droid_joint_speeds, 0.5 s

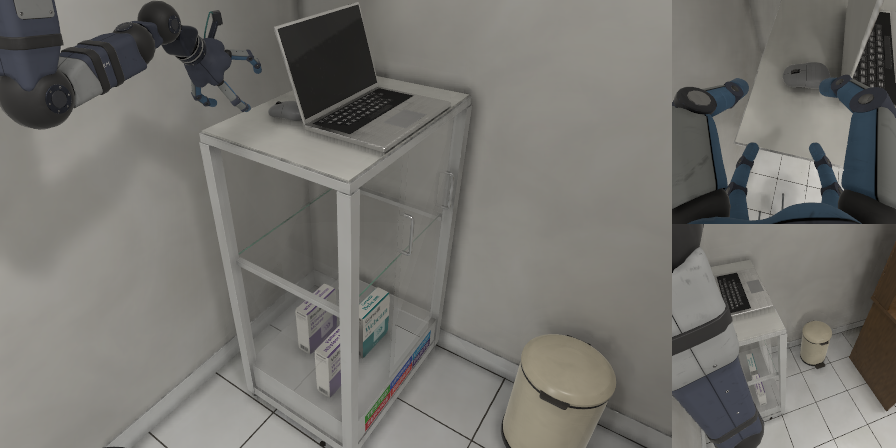R joints -35 -16 123 1 -59 134, 319 222 1139, 61 42 -67, 2 -86 -52, 108, tips 0 -62 147, 62 0 146, 0 62 146, -62 0 147. Torso joints 674. Base. Camera -25 -815 1494, 41 71 -57, 86 -51 -2

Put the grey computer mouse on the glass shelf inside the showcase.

[-0.08, 0.74, -0.79, 0.41, -0.20, -0.34, 0.28, 0.000, 0.000, 0.000, 0.000, 0.000, 0.000, 0.000, 0.000, 0.000, 0.000, 0.000, 0.000, 0.000, 0.000, 0.000, 0.000]
